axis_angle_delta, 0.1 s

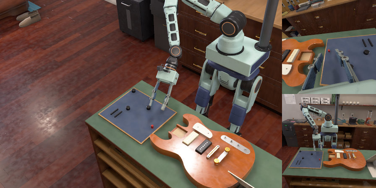R 519 -94 942, 76 20 -61, 25 -97 -1, 52. Base. Camera 1391 715 2097, -51 -54 -67, -68 73 -7

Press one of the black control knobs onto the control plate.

position: 0.8 -4.7 -0.3; rotation: 0.00 -0.05 -1.00 9.2
base: 0.0 0.0 0.0
